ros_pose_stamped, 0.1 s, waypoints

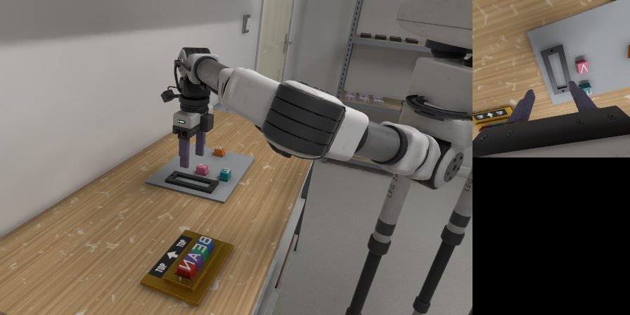R 659 -267 97, 0 0 -100, -61 -79 0, 67. Camera 793 485 463, -28 -86 -43, -96 27 9
pose: {position: {x: 0.6587, y: -0.2670, z: 0.0970}, orientation: {x: -0.946, y: 0.323, z: 0.000, w: 0.000}}
gripper: {position: 0.0671}

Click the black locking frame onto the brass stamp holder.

pose: {position: {x: 0.6546, y: -0.2887, z: 0.0690}, orientation: {x: -0.955, y: 0.295, z: 0.000, w: 0.000}}
